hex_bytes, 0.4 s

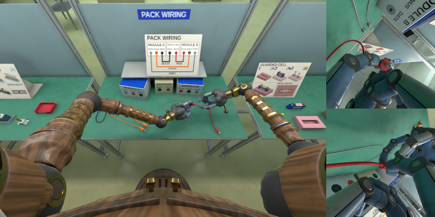R 278 731 537, -81 59 5, -57 -81 15, 0, tips 0 35 115, 25 0 179, 0 -8 139, -25 0 179. L 203 755 537, 77 18 61, -61 -6 79, 0, tips 0 -35 115, 16 0 180, 0 7 139, -18 1 181. Base. Head 0 56. Camera 878, 0 83 55, 100 0 0

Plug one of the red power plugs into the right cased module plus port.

7FE7FC8257FD8047EDFFF8007F97F1800800800800800800800800800800800800800800800FFF800800800800800800800800800800800800800800800800800
